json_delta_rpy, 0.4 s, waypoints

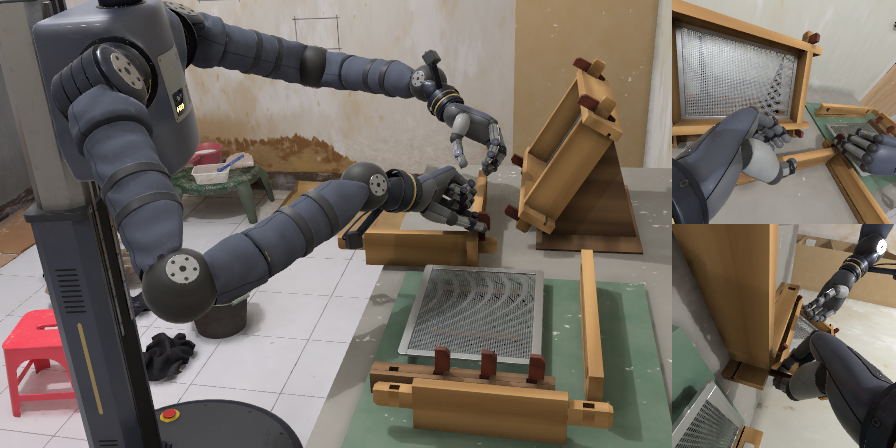R 616 -166 899, 86 -11 -50, 16 99 5, 0, tips 16 37 125, 16 55 126, 7 45 64, -10 42 57, -21 41 53. L 631 11 939, -17 -80 -57, -98 21 0, 24, tips 15 -28 124, 21 -67 125, 4 -67 125, -13 -67 122, -28 -69 109. Camera 472 -1287 1413, -7 91 -41, 100 4 -8

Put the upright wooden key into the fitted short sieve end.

{"right": {"position": {"x": 0.3, "y": 0.6, "z": -1.4}, "rotation": {"roll": 0.7, "pitch": 0.1, "yaw": 0.0}, "thumb": {"thumb_x": 0.5, "thumb_y": 7.9, "thumb_z": -2.8}, "index": {"index_x": 1.4, "index_y": -9.0, "index_z": -3.0}, "middle": {"middle_x": 0.0, "middle_y": 0.0, "middle_z": -0.2}, "ring": {"ring_x": -0.4, "ring_y": -0.5, "ring_z": 0.1}, "little": {"little_x": 0.5, "little_y": 0.0, "little_z": 0.1}}, "left": {"position": {"x": -0.7, "y": 0.5, "z": 0.0}, "rotation": {"roll": 0.0, "pitch": 0.1, "yaw": 0.0}, "thumb": {"thumb_x": -0.1, "thumb_y": 0.5, "thumb_z": 0.0}, "index": {"index_x": 0.0, "index_y": 0.1, "index_z": 0.0}, "middle": {"middle_x": 0.0, "middle_y": 0.1, "middle_z": 0.0}, "ring": {"ring_x": -0.1, "ring_y": -1.3, "ring_z": 0.1}, "little": {"little_x": -0.1, "little_y": -0.2, "little_z": 0.0}}}
